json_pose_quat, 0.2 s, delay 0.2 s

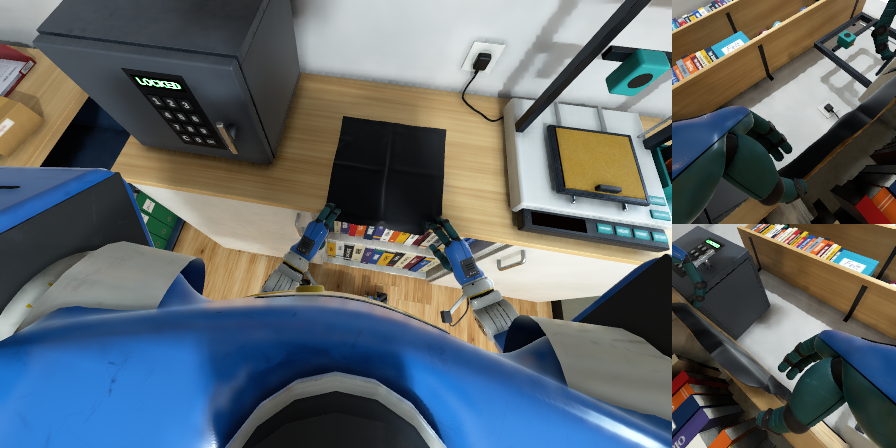R 349 -198 873, 66 39 -64, 55 33 77, 56, tips 15 12 125, 21 82 126, 4 82 126. L 360 63 860, 80 -29 -53, -50 18 -85, 37, tips 15 -21 125, 21 -72 125, 4 -72 125. Base. Camera 104 9 1492, 36 6 -93, 17 -99 0
{"right": {"position": [0.349, -0.198, 0.873], "rotation": [0.212, 0.447, 0.788, 0.367], "gripper": 0.056, "thumb": [0.015, 0.012, 0.125], "index": [0.021, 0.082, 0.126], "middle": [0.004, 0.082, 0.126]}, "left": {"position": [0.360, 0.063, 0.860], "rotation": [0.278, -0.500, 0.717, -0.397], "gripper": 0.037, "thumb": [0.015, -0.021, 0.125], "index": [0.021, -0.072, 0.125], "middle": [0.004, -0.072, 0.125]}, "base": [0.000, 0.000, 0.000]}

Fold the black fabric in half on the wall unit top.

{"right": {"position": [0.368, -0.181, 0.872], "rotation": [0.173, 0.405, 0.829, 0.344], "gripper": 0.060, "thumb": [0.015, 0.009, 0.125], "index": [0.021, 0.084, 0.126], "middle": [0.004, 0.084, 0.126]}, "left": {"position": [0.361, 0.062, 0.859], "gripper": 0.036, "thumb": [0.016, -0.020, 0.124], "index": [0.021, -0.073, 0.125]}}
